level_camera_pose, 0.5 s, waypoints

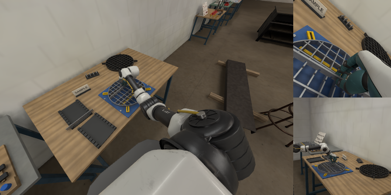R -196 615 615, -5 100 3, -79 -6 60, 0, tips 15 39 124, 24 53 126, 7 54 126, -10 43 56, -22 42 51. Base. Head -38 52. Camera 699, 0 79 61, 100 0 0
R451654404495600503421494560000t500500500i500500500m500500500r500500500l500500500 B500500500 E500500

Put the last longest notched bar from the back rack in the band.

R451657403496600503422495562000t502515495i497492497m499492496l501499500
